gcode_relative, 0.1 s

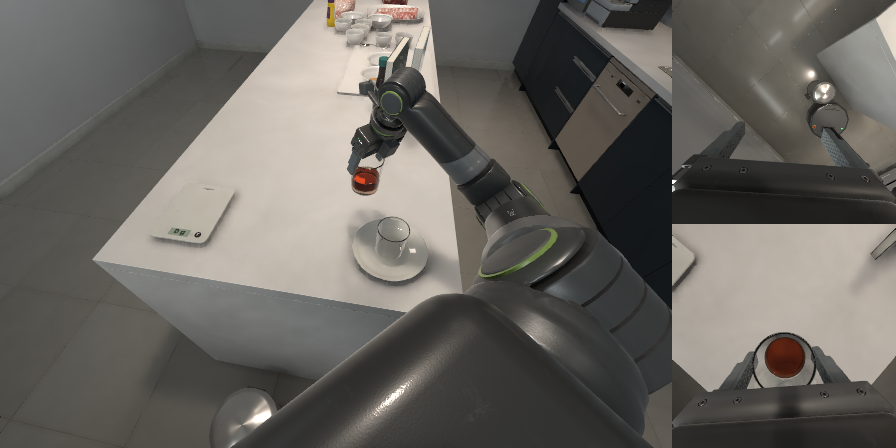R 529 -421 206, 34 0 -94, 0 -100 0, 79. L 471 641 480, 0 0 -100, 0 -100 0, 110. Camera 120 -44 637, 52 -37 -77, -57 -82 0

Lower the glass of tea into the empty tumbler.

T1 G91 G1 X-11.6 Y-1.2 Z0.2 A0.0 B0.0 C0.0 S71.3
